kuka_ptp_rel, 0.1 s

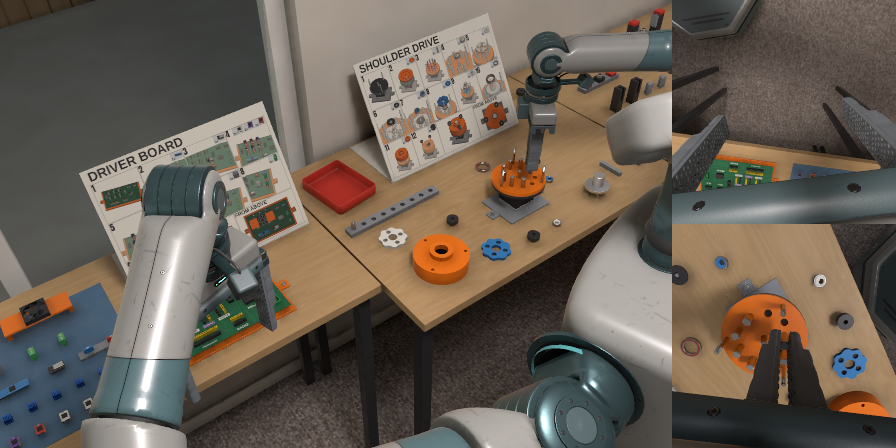R joints 111 84 -109 121 93 -90 3, 439 -489 138, 0 0 -100, -56 83 0, 9. L joints 121 64 -88 117 117 -110 58, 446 363 359, 0 0 -100, 0 100 0, 128. Torso joints 639. Base. Camera -40 654 1046, 51 -54 -66, -77 -63 -8

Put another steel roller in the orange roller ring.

R: PTP_REL {A1 -0.60, A2 0.07, A3 -0.09, A4 0.00, A5 -0.42, A6 0.56, A7 -0.06}
R: GRIP(0.0)
